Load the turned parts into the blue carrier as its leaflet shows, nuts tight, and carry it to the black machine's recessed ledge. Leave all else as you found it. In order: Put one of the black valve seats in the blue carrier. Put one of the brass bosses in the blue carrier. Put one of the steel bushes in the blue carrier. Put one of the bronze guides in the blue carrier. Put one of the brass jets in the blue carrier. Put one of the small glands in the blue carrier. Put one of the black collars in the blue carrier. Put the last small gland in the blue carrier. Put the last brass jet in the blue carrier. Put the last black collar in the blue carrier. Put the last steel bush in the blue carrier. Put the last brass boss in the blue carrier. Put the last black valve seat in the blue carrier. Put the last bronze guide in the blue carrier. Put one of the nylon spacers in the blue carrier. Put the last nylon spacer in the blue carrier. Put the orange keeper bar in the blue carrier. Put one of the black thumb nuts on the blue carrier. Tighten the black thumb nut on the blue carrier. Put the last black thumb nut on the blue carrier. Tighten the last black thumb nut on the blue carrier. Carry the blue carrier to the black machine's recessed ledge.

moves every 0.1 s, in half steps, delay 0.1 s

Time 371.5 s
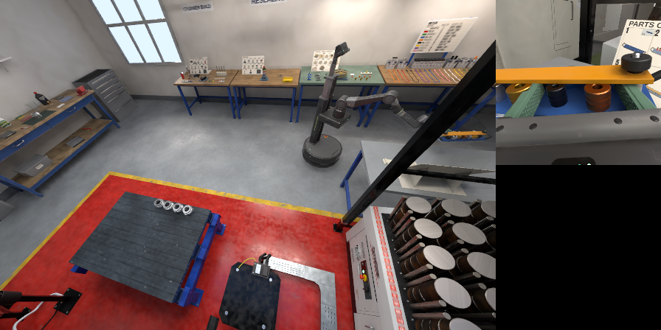C550 R900783523531504405406489469097e814744629

R499456498492502460505
R499456498492502460505
R497452499491502458505
R497452499492502456505
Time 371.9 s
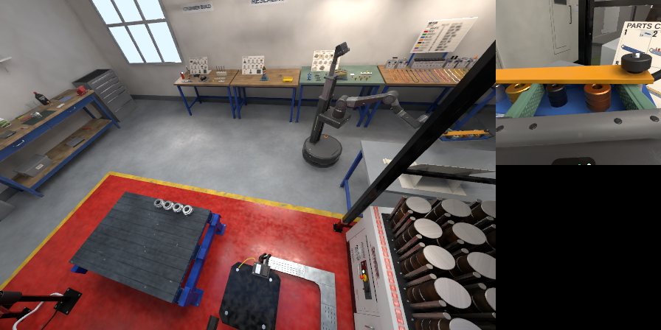C550 R900782523530501405405492470097e814744629

R497452499492502456505
R497454499492502456505
R497454499493502458505
R497456499493502458505
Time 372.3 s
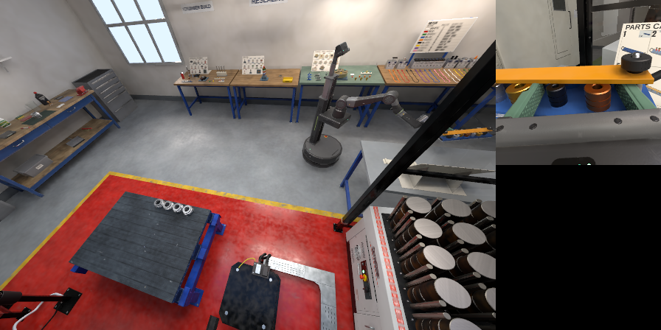C550 R900780523530498405405498470097e814744629

R497456497492502460505
R497458497493502462505
R497458497493502462505
R497460499493502462505
